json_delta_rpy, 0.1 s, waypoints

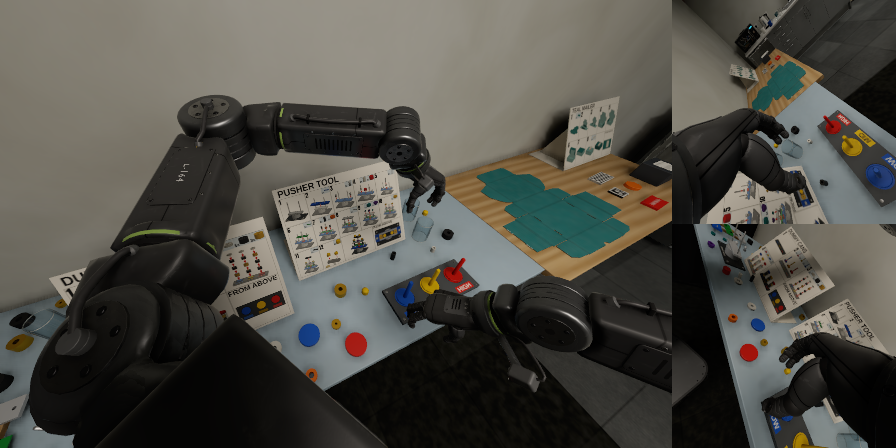R 351 -15 199, 0 0 -100, -9 100 0, 52, tips 12 7 104, 20 72 105, 5 71 105, -8 34 56, -18 33 50. L 554 108 313, 0 0 -100, -87 50 0, 52, tips 12 -7 105, 20 -72 106, 5 -72 105, -8 -34 55, -18 -33 50. Base. Head 35 46. Camera 120 46 657, 57 40 -72, 57 -82 0

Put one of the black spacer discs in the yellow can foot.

{"right": {"position": {"x": -0.5, "y": -2.8, "z": 0.0}, "rotation": {"roll": -0.1, "pitch": 0.1, "yaw": -0.5}, "thumb": {"thumb_x": 0.0, "thumb_y": -0.1, "thumb_z": 0.0}, "index": {"index_x": -0.2, "index_y": 0.4, "index_z": -0.1}, "middle": {"middle_x": 0.0, "middle_y": 0.1, "middle_z": 0.0}, "ring": {"ring_x": 0.0, "ring_y": 0.1, "ring_z": 0.0}, "little": {"little_x": 0.5, "little_y": -0.6, "little_z": -1.4}}, "left": {"position": {"x": -0.5, "y": -2.8, "z": 0.0}, "rotation": {"roll": 0.0, "pitch": 0.0, "yaw": 0.2}, "grip": 0.64, "thumb": {"thumb_x": 0.1, "thumb_y": -0.1, "thumb_z": 0.0}, "index": {"index_x": 0.0, "index_y": -0.1, "index_z": 0.0}, "middle": {"middle_x": 0.0, "middle_y": -0.1, "middle_z": 0.0}, "little": {"little_x": 0.2, "little_y": 0.0, "little_z": 0.1}}, "base": {"forward": -3.3, "left": 8.3, "turn_left": 1.0}, "head": {"pan": -0.6, "tilt": 0.0}}
